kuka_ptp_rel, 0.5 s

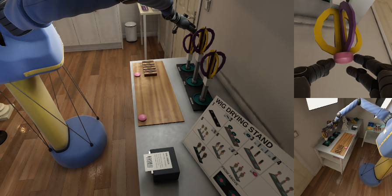R joints 111 41 -122 99 -29 -31 53, 1046 -219 1130, 84 11 -54, -2 99 16, 32, tips 0 -29 177, 15 32 178, -15 19 175. Torso joints 739. Base. Camera 335 -1175 1556, 25 69 -68, 93 -37 -2

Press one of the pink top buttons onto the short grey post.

PTP_REL {A1 0.14, A2 0.03, A3 0.15, A4 -0.09, A5 -0.23, A6 0.20, A7 0.01}
GRIP(38.0)
SET_thumb({thumb_x 0.0, thumb_y -17.7, thumb_z 4.4})
SET_index({index_x 0.0, index_y 21.6, index_z 5.9})
SET_middle({middle_x 0.0, middle_y 6.8, middle_z 1.3})
